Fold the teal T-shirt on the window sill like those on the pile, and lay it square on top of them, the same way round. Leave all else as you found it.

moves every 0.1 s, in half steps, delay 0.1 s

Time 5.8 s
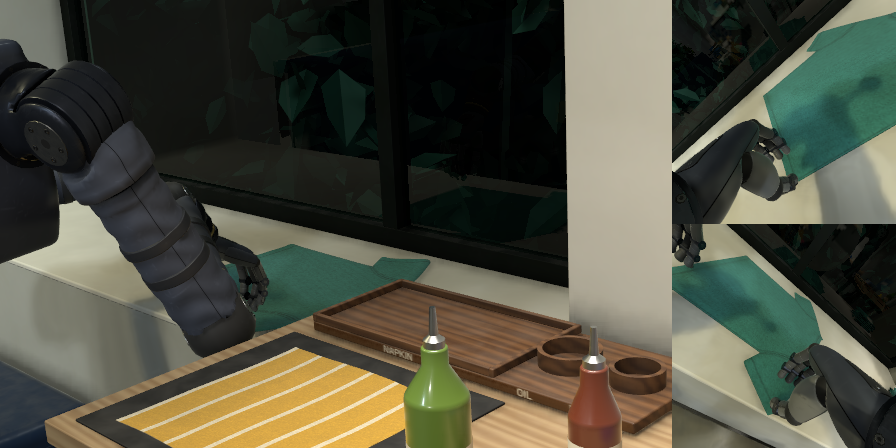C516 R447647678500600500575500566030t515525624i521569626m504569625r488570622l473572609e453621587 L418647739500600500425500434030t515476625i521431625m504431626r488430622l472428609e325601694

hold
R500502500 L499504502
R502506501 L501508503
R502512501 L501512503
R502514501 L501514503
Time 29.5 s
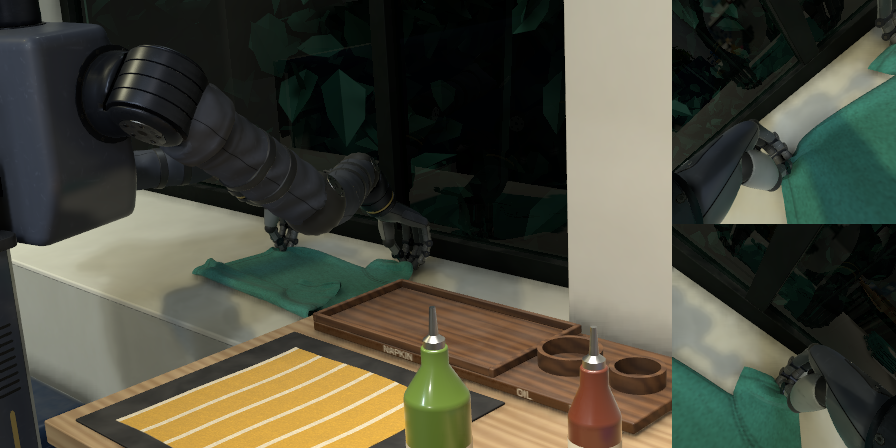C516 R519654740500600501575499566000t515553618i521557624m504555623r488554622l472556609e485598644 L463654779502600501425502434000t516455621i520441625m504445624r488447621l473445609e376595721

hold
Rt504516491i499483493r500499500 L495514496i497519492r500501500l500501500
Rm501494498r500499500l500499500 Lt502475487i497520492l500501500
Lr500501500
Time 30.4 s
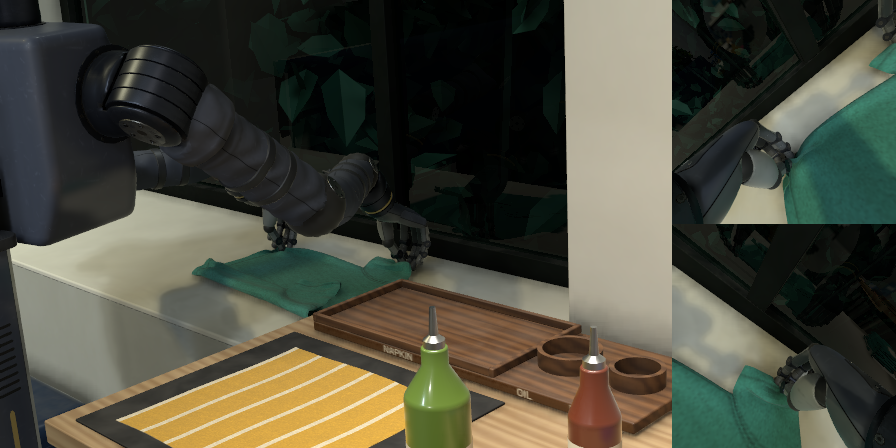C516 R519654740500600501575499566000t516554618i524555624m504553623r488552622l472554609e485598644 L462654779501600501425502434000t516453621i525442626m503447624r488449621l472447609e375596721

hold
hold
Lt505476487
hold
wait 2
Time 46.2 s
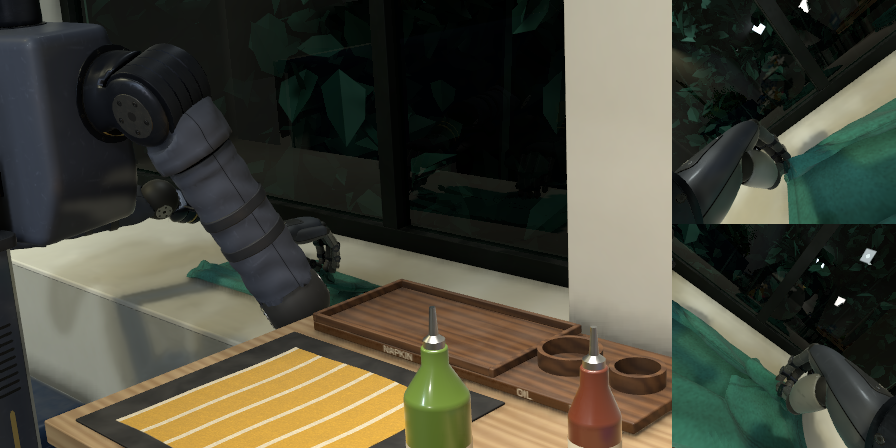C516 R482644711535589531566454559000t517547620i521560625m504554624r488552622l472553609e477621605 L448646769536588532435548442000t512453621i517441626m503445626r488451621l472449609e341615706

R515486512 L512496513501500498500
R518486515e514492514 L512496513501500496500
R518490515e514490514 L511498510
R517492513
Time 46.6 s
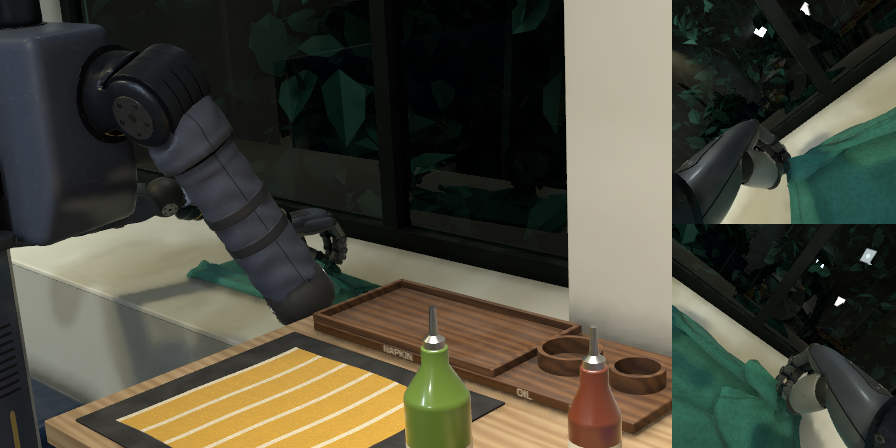C516 R486641714535589531566454559000t517547620i521560625m504554624r488552622l472553609e479620608 L451645771538587533435550442000t512453621i517441626m503445626r488451621l472449609e344615707

R511496506 L499502497501500498500
R502502501501500498500 L492506493
R494510493 L489508490503500499500
R488518491 L489508490503500499500
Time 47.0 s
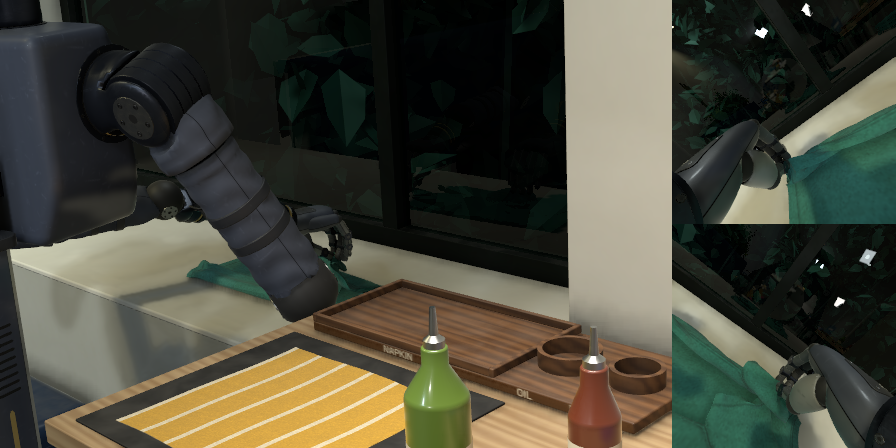C516 R488641715535588531566453559000t517547620i521560625m504554624r488552622l472553609e480619609 L450646771538586533436551443000t512453621i517441626m503445626r488451621l472449609e344615707

R489520490 L489508490
R491518490 L488510491501500498500
R490516492 L488508491
R490516492 L489508490501500498500
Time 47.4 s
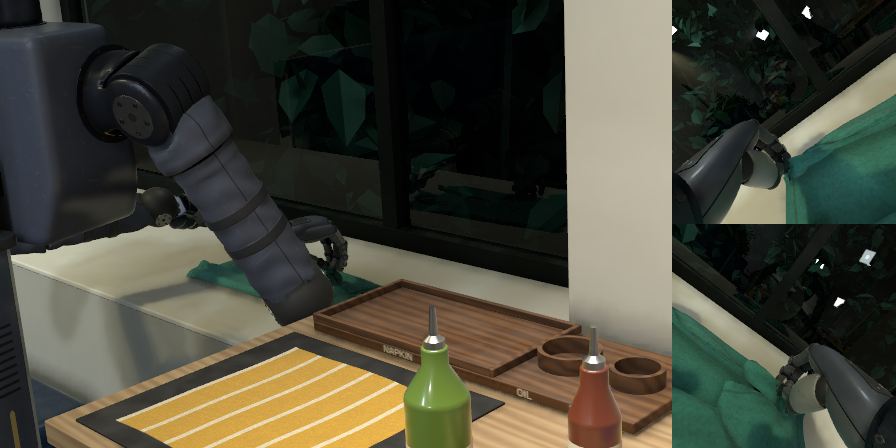C516 R485644713535588531566453559000t517547620i521560625m504554624r488552622l472553609e479620607 L448648769539586534436552443000t512453621i517441626m503445626r488451621l472449609e341617704

R492514493 L492506493
R495510496 L495506496
L497504497
R498502499
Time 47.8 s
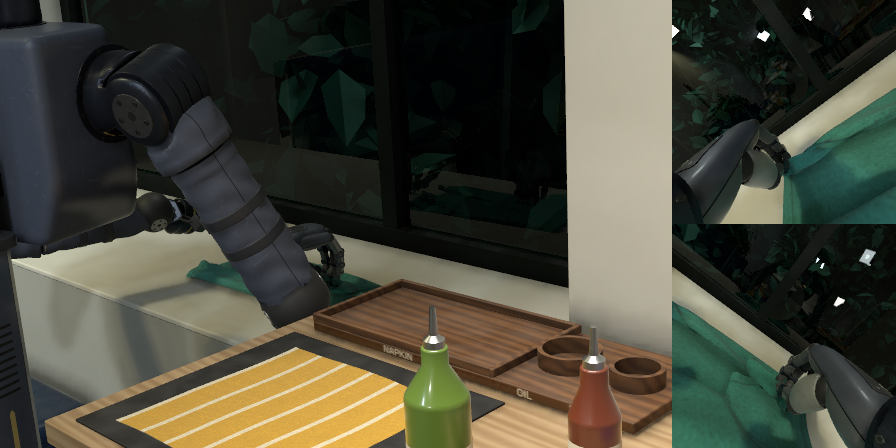C516 R484647712535588531566453558000t517547620i521560625m504554624r488552622l472553609e477621605 L446649767540585534436553443000t512453621i517441626m503445626r488451621l472449609e340618702

hold
hold
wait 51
R500500500499500504500 L500498500499498502500
R498498499496500505500t501514493i499485494m500497498r500503500l500503500 L498496499496498505500t506484492i502517493m501506496r500496500l500496500e496490516
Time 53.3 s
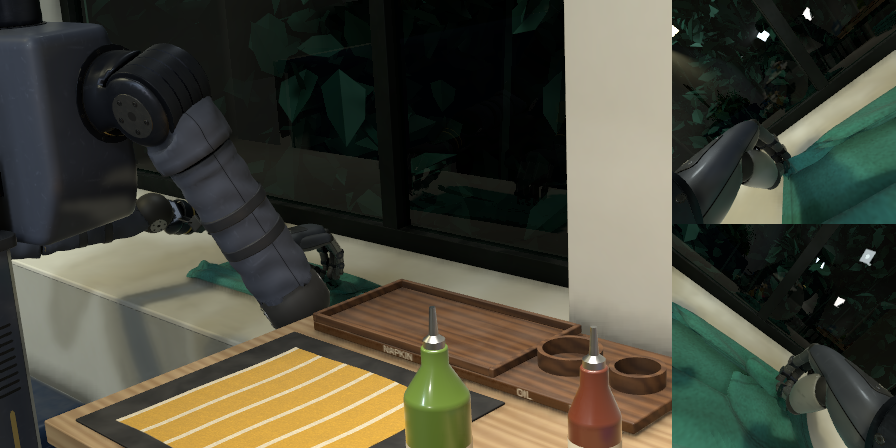C516 R484648712535588531566453559000t517547620i521560625m504554624r488552622l472553609e477621605 L446649767540585534436553443000t512453621i517441626m503445626r488451621l472449609e339618702

R497498497496500505500t499497500i499496498m500506500r500509500l500508500 L498496499495500507500t504502500i503505498m501497499r499489501l499493500e494486523
R496498499496500505500t498483504i500505500m500512502r500513500l499512500 L496498501495502509500t503516503i503495499m501491499r500485500l499486500e495488519
R496500499493500506500t498480504i500507500m500513502r500511500l500511500 L498498499493500506500t502519504i502493500m501490500r500489500l500490500
R496498499493500506500t498480503i500509500r500507500l500508500 L499496497493500506500t501519503i501492500m500491500r500492500l500492500
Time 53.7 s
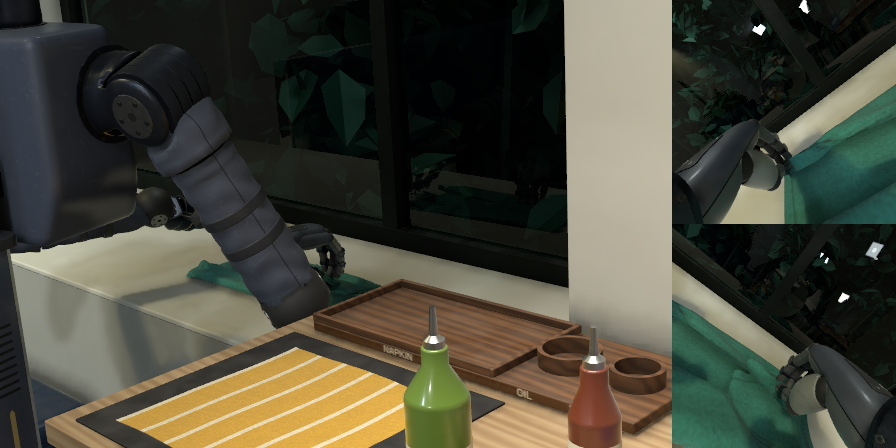C516 R483648711532590528568457560001t516543621i521559625m504559624r487560621l472560609e477621606 L445649767535588532434548442000t515457622i520442625m504442625r487442622l472442609e339616705

R496498499496500505500t500492501i500504500m500503500l501505500 L497498497495500509500t500508501i501496500m500497500l501495500
R496498499496500505500t500498500 L496496501495500509500t500502500r500498500
R496500499495500507500 L498498499495500507500
R497500497495500507500t500501500i500499500 L498498499493500506500t500499500
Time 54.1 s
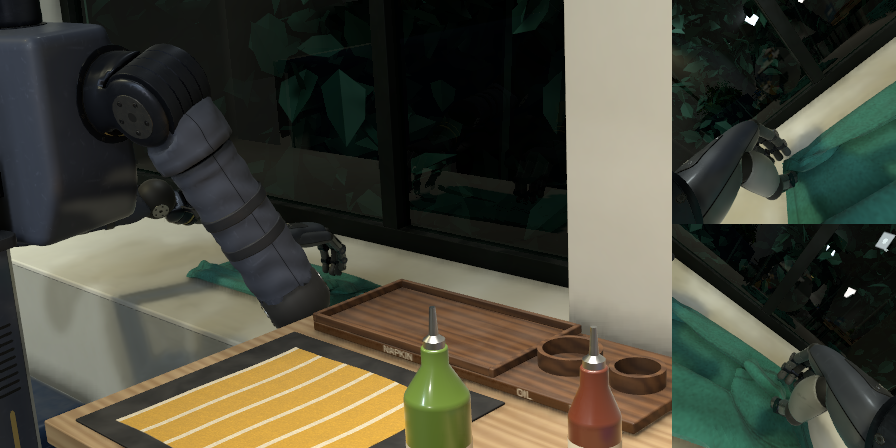C516 R482647711528593525569462561026t515526624i521567625m504567625r487567622l472569609e477621607 L445649767531591528432541440024t515473625i521434625m504434625r487434622l472433609e339614708

R492500493493500506500 L497498497493500508500
R486500491493500508500 L494498493492500510500
R485500488493500508500 L493502491492500510500
R483502487492500510500e502498501 L491502495492500510500e498486518
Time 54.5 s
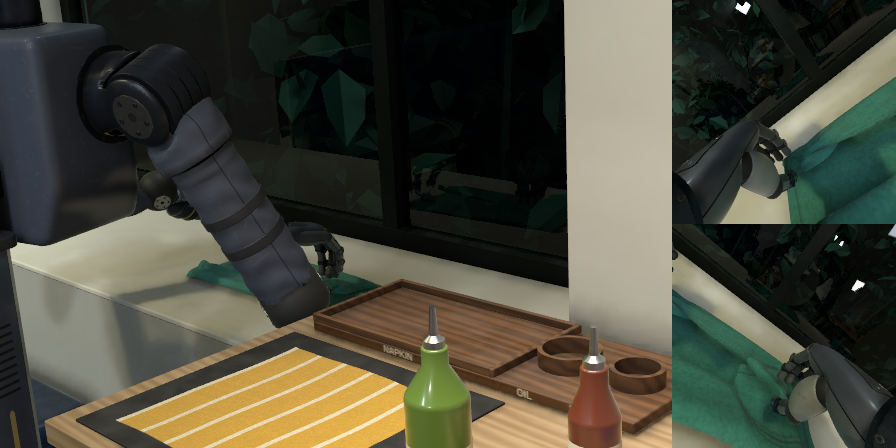C516 R480648710523595521571469563025t515527624i521566625m504567625r487567622l472569609e477621607 L444649766525594523430534437023t515472625i521434625m504434625r487434622l472433609e339612710

R485502488492500510500 L493502495492500510500
R485502488493500508500 L493502495490500509500
R483502487493500508500 L494500493490500509500
R483502487492500510500 L492500493492500510500
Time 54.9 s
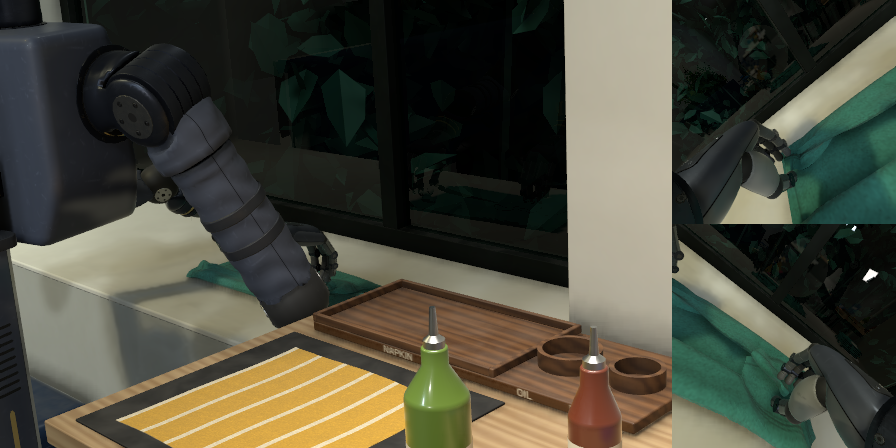C516 R477648707517597515573477564025t515527624i521566625m504567625r487567622l472569609e477621607 L442649764518597517428525436022t515472625i521434625m504434625r487434622l472433609e339610713

R485500488492500510500 L492502493492500510500
R485500488491500507500 L494502493492500510500
R485502488491500507500 L494502493492500510500
R485502488492500510500 L492502493490500509500
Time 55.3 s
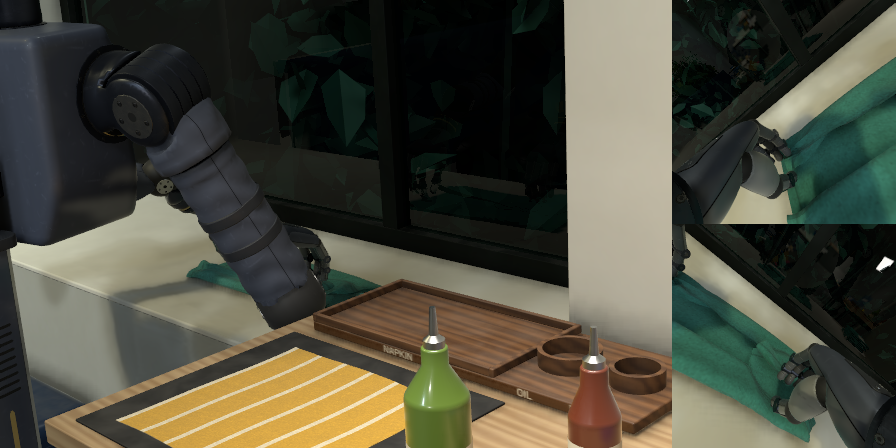C516 R473648704510599509574486566025t515527624i521566625m504567625r487567622l472569609e476621608 L440650763511599511426516434022t515472625i521434625m504434625r487434622l472433609e340608715

R485502488492500510500 L491500495492500510500
R483502487493500508500 L493500495492500510500
R483502487493500508500 L494502493490500509500
R485500488493500508500 L494500493492500510500
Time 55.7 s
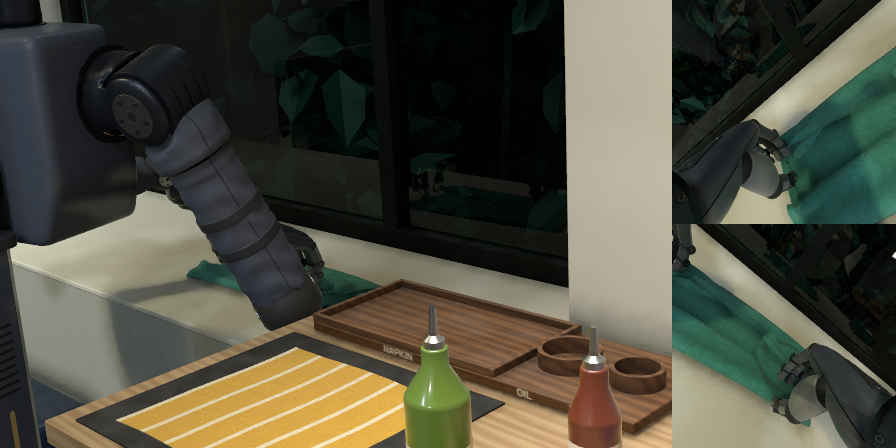C516 R469649701504600504575495566025t515527624i521566625m504567625r487567622l472569609e474622608 L438650761504600505426506434022t515472625i521434625m504434625r487434622l472433609e341607717

R493488491 L493488495
R498476493 L494474498
R499470496 L494468500
R498470495 L494468500
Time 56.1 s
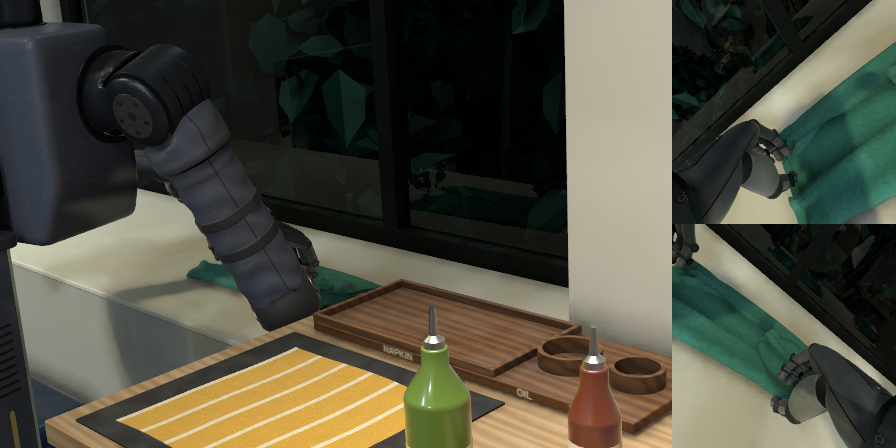C516 R467647699500600500575499566025t515527624i521566625m504567625r487567622l472569609e474622608 L437648760500600501425501433022t515472625i521434625m504434625r487434622l472433609e342605718

R498470495499500502500e509494510 L494468500
R499470496 L496466499
R499470496 L496468499
R499472496 L494468500
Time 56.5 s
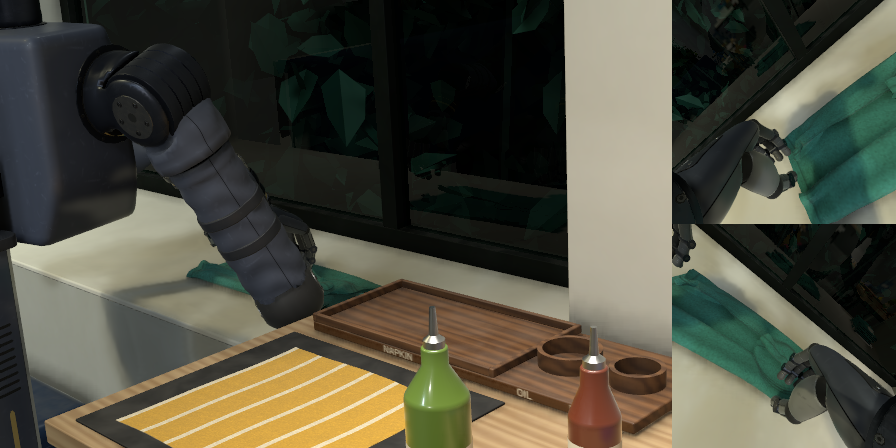C516 R467640698500600500575500566025t515527624i521566625m504567625r487567622l472569609e475621610 L435641760500600501425501433022t515472625i521434625m504434625r487434622l472433609e340603720

R500470494 L494468500
R499472496 L496470501
R499482497 L498482499
hold
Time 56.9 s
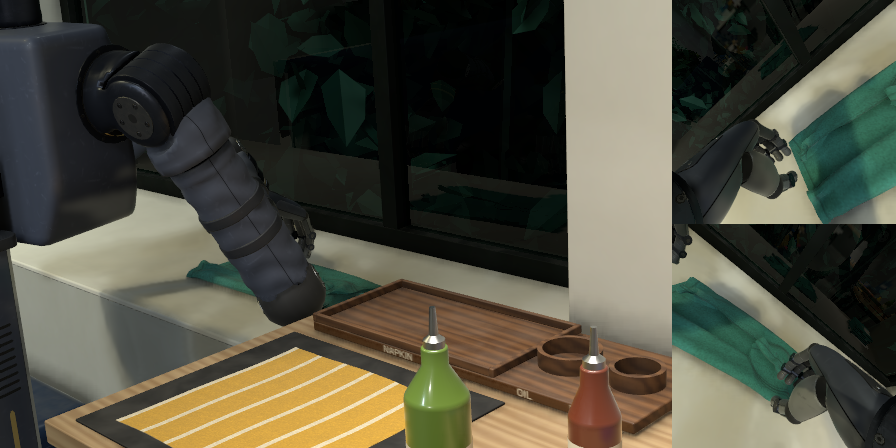C516 R467635697500600500575500566025t515527624i521566625m504567625r487567622l472569609e476620612 L434635760500600501425501433022t515472625i521434625m504434625r487434622l472433609e340602722

hold
hold
R508500507
R515502516
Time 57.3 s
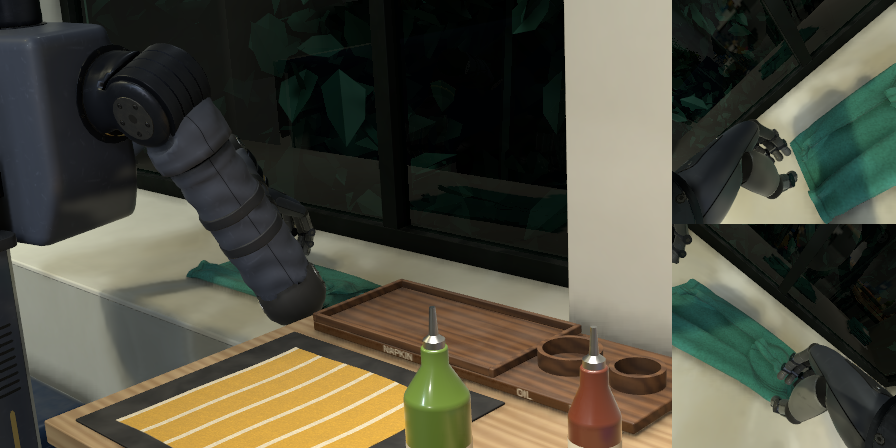C516 R467633697500600500575500566025t515527624i521566625m504567625r487567622l472569609e476620612 L434633760500600501425501433022t515472625i521434625m504434625r487434622l472433609e340601722

R527504525
R533504531
R536506535
R534510534
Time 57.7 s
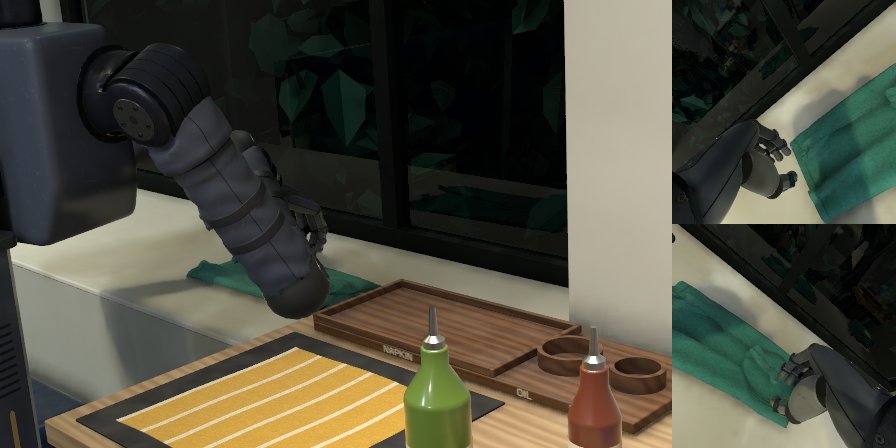C516 R473634702499600500575501566025t515527624i521566625m504567625r487567622l472569609e477619615 L434633760500600501425501433022t515472625i521434625m504434625r487434622l472433609e340601722

R533512533501500498500
R533514531e513488516
R531516531
R532518529
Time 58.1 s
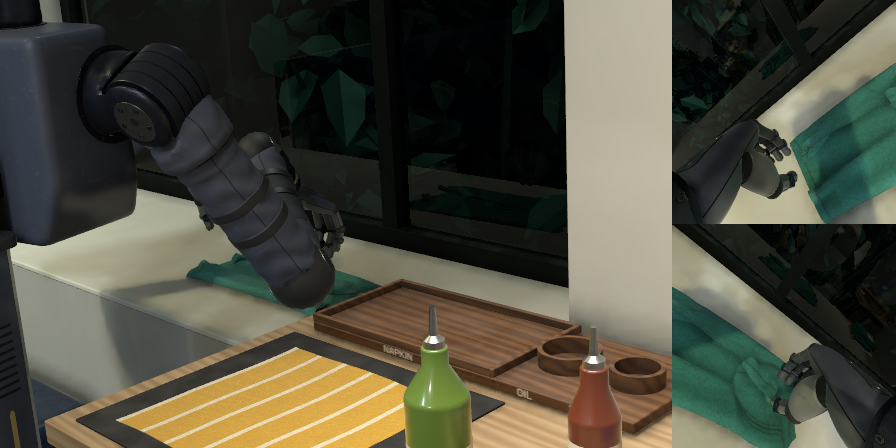C516 R480637710500600500575500566025t515527624i521566625m504567625r487567622l472569609e479617619 L434633760500600501425501433022t515472625i521434625m504434625r487434622l472433609e340601722

R528518527
R526520527
R527528525
R525530524
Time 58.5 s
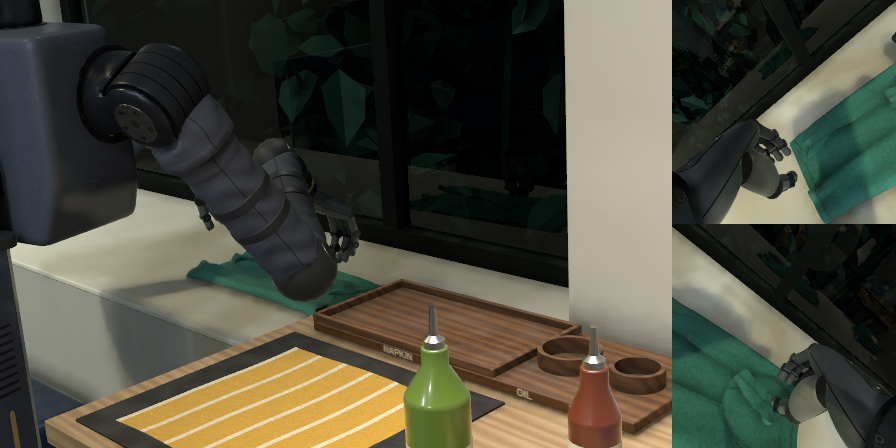C516 R485641715500600500575500566025t515527624i521566625m504567625r487567622l472569609e480615622 L434633760500600501425501433022t515472625i521434625m504434625r487434622l472433609e340601722

R518526520
R512522513
R507520505
R502520501
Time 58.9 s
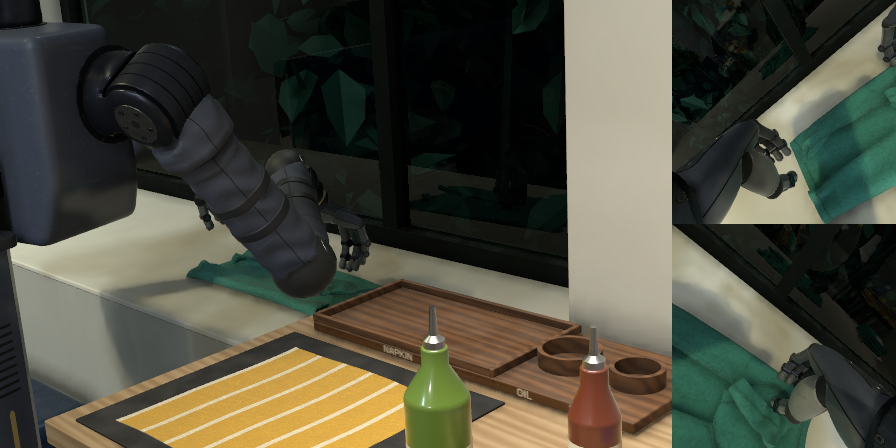C516 R490647719500600500575500566025t515527624i521566625m504567625r487567622l472569609e480615624 L434633760500600501425501433022t515472625i521434625m504434625r487434622l472433609e340601722

R498518499
R493514495
R489508490
R485502488
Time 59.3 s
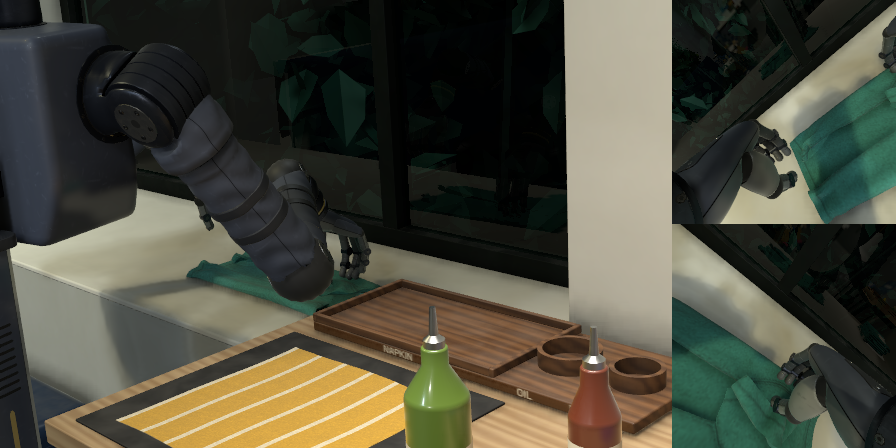C516 R489651719500600500575500566025t515527624i521566625m504567625r487567622l472569609e479616623 L434633760500600501425501433022t515472625i521434625m504434625r487434622l472433609e340601722

R483500487
R483500487
R484500486
R483500487
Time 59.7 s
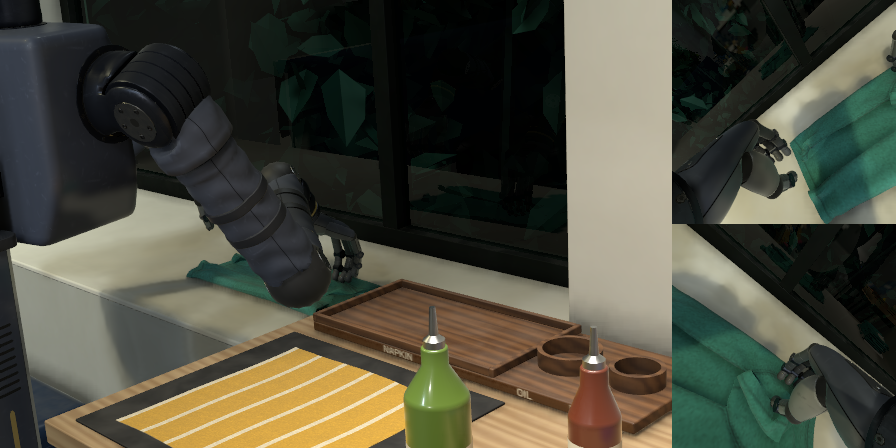C516 R486651716500600500575500566025t515527624i521566625m504567625r487567622l472569609e478617621 L434633760500600501425501433022t515472625i521434625m504434625r487434622l472433609e340601722

R483500487
R483500487e501502492
R484500486
R483500487
